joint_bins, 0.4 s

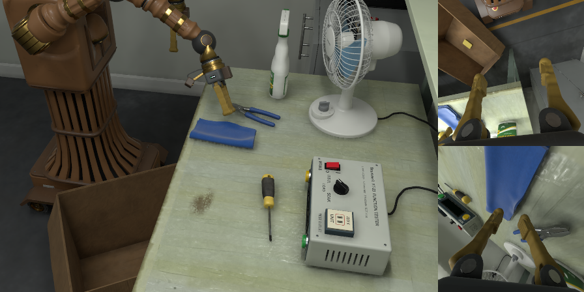R joints 127 -6 -7 72 -38 -34 28, 663 -325 806, 43 -47 -77, 6 87 -49, 30. L joints 118 11 74 91 117 80 -105, 431 -7 843, 0 0 -100, 0 100 0, 100. Torso joints 186. Camera 835 -1444 1655, -13 74 -66, 98 17 0

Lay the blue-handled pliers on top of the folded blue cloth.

139 134 140 128 149 134 147 117 128 128 128 128 128 128 128 255 128
